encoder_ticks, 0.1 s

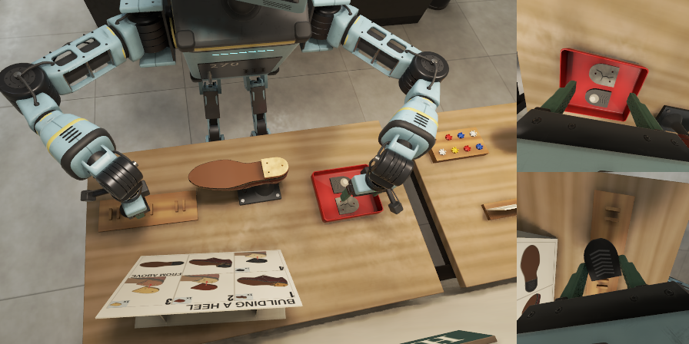R joints 130 57 -101 102 -90 93 116, 508 -350 925, -2 -14 -99, -95 -32 6, 55. L joints 120 47 -91 88 -89 90 -138, 570 294 910, 0 0 -100, 1 -100 0, 90. Torso joints 381. Base. Camera 787 -106 1751, -37 12 -92, 17 98 6
3525,2695,896,3210,1029,3109,3366,55,3417,2580,1012,3047,1035,3071,474,90,381,0,0,2048

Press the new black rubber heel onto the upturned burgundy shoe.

3548,2662,928,3205,1067,3147,3210,45,3417,2580,1012,3048,1035,3071,474,90,381,0,0,2048
